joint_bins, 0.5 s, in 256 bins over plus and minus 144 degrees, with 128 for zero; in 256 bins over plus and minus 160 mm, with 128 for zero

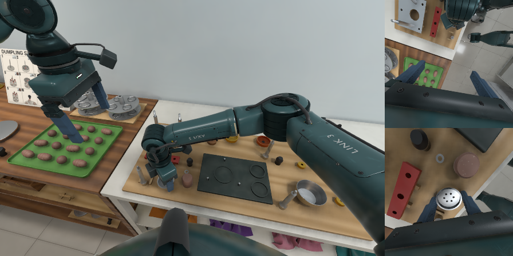R joints 81 2 -105 85 -98 74 -34, 399 60 32, -1 -1 -100, -87 -49 1, 58. L joints 109 49 -89 108 106 -100 -39, 418 201 302, 1 0 -100, -99 17 -1, 110. Torso joints 405. Base. Camera 112 -7 539, 73 -7 -68, -9 -100 0

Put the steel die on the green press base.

130 129 129 130 129 130 128 111 128 128 128 128 128 128 128 255 128 128 128 128
